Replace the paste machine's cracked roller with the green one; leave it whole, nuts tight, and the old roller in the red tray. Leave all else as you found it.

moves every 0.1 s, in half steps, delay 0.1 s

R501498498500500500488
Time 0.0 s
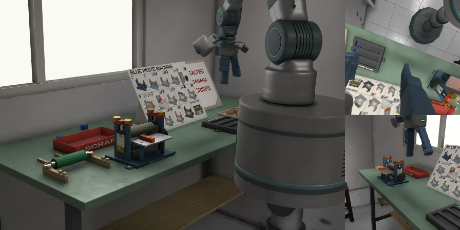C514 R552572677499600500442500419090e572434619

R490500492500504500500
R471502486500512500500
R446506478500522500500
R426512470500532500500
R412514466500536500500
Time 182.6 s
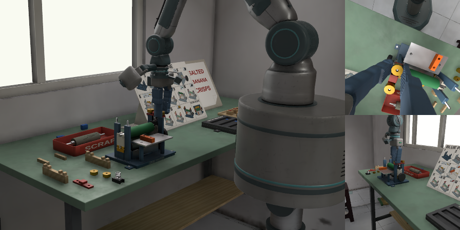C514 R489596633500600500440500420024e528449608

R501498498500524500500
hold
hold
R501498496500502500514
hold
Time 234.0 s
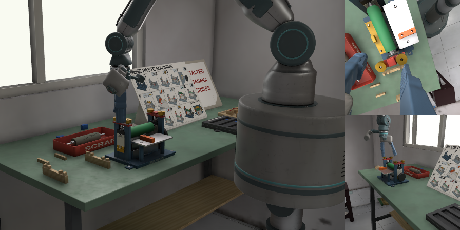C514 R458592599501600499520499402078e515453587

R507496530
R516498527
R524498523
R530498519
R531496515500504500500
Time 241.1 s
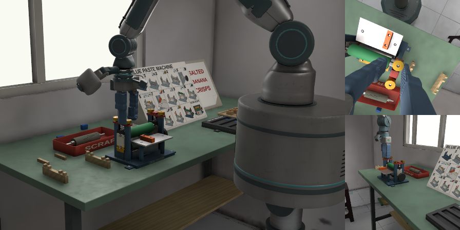C514 R462594600500600500445500416038e515453587

R503496499500498500500
hold
R502498501
hold
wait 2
R503502503
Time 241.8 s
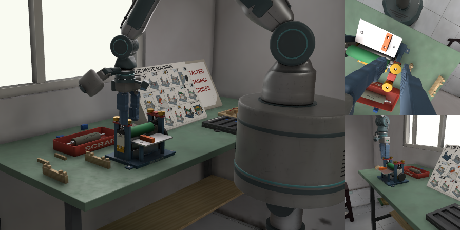C514 R462594599500600500447500415039e515452586

R505506504500500500495
R505506504
hold
hold
R502496501500500500482
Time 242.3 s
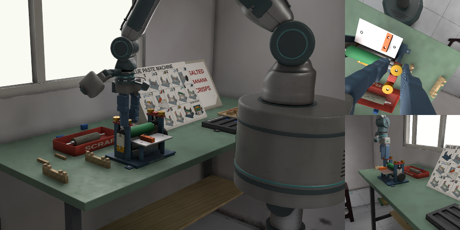C514 R462596599500600500447500415034e515453587

hold
hold
hold
R501496498500502500500
R498496499502514501492
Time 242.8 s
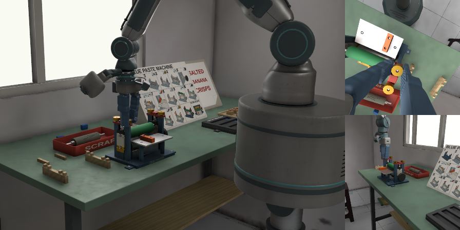C514 R463596600500600499447500415023e515453587

R498496499502526501500
R497496501500534500500
R497496501499534502500
R498496499499524502500
hold
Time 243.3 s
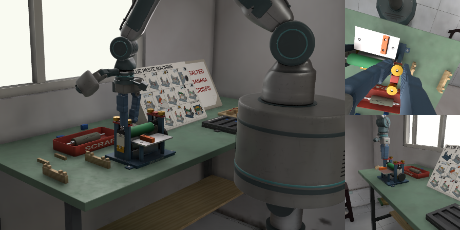C514 R462596600500600500432500427024e514453587

hold
R501498498500504500514
hold
hold
hold
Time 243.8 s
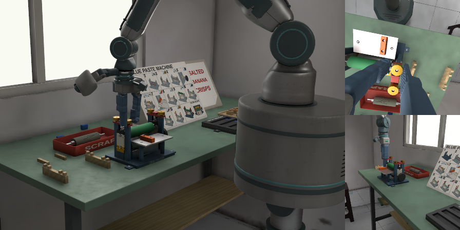C514 R462596600500600500428500430039e514453587

R504494501
R503482499
R501466496500500500522
R508452490
R518442485
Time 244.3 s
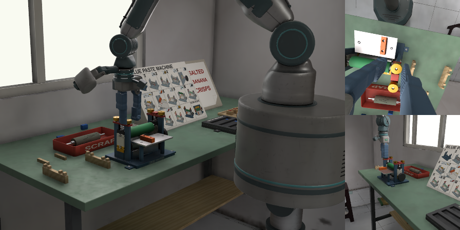C514 R462593599500600500428500431040e516451586

R528434480
R534432476
R541442472
R548452465
R554456459
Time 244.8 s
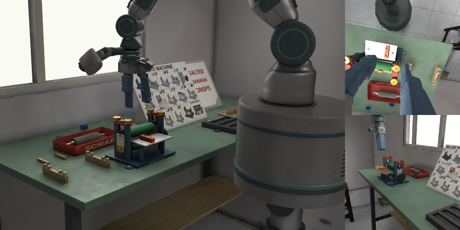C514 R468577594500600500428500431060e528440581

R557456456
R548464464
R534476476
R518488489
hold
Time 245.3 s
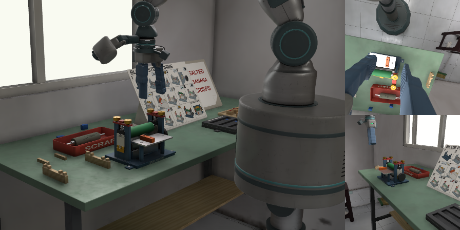C514 R480568584500600500428500431060e540431575

hold
hold
hold
hold
hold
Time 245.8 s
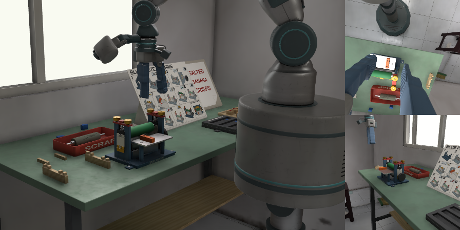C514 R481568584500600500428500431060e541431575

hold
hold
hold
hold
hold
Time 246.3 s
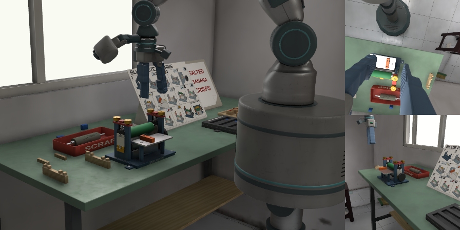C514 R481568584500600500428500431060e541431575

done
